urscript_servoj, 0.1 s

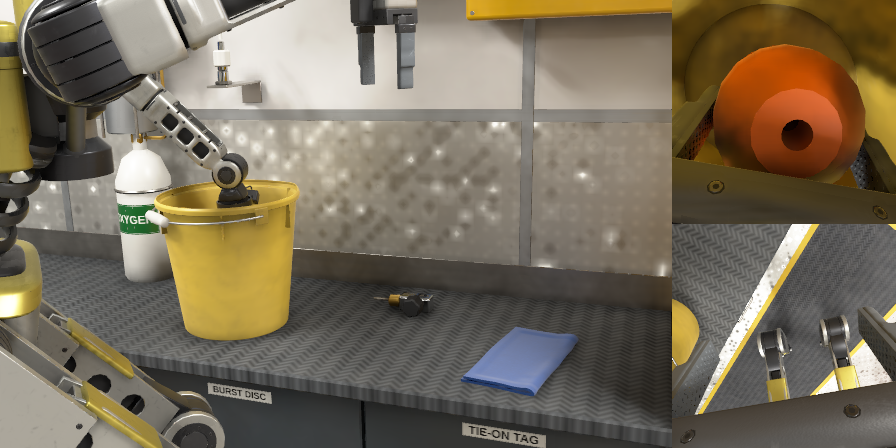R joints 111 9 -92 74 -71 97 -115, 466 0 494, 0 0 -100, 0 -100 0, 110. L joints 74 72 -121 91 76 -42 64, 357 446 100, 7 4 -100, 58 -81 1, 91. Torso joints 253. Camera -24 -999 561, 36 90 -24, 92 -38 -4
servoj([1.9353, 0.1639, -1.6105, 1.2846, -1.2306, 1.6897, -2.0067]) # right
rq_move(0) # right
servoj([1.2928, 1.2506, -2.1133, 1.5847, 1.3270, -0.7247, 1.1193]) # left
rq_move(44) # left
set_torso([0.253])

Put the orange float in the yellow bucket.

servoj([1.2464, 1.2082, -2.1198, 1.5318, 1.3284, -0.6714, 1.1288]) # left
rq_move(74) # left
